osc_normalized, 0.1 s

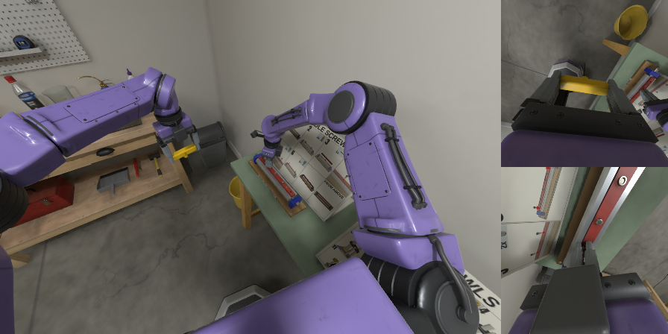R 588 -291 91, 0 0 -100, -71 70 0, 8. L 582 39 287, 0 1 -100, 36 -93 0, 83. Base. Camera 121 -27 689, 61 -22 -76, -35 -94 0

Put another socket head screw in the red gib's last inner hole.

[0.000, 0.000, 0.000, 0.000, 0.000, 0.000, 0.99, 0.000, 0.000, 0.000, 0.000, 0.000, 0.000, -0.56, 0.000, 0.000, 0.000]
